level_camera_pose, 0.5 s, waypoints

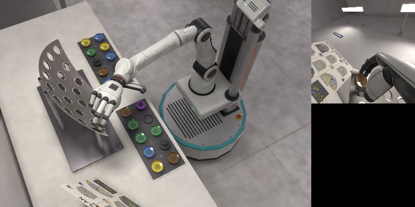R -225 1159 634, -43 52 -74, -5 -83 -55, 46, tips 21 33 176, 34 100 177, 8 99 177, -14 61 80, -31 59 72. Base. Camera 2254, 0 84 54, 100 0 0
R444790408457552426495417445046t500500500i500500500m500500500r500500500l500500500 B500500500

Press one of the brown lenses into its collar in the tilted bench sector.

R444790409457552426495417445057t500493500i500505500m500505500l501500500
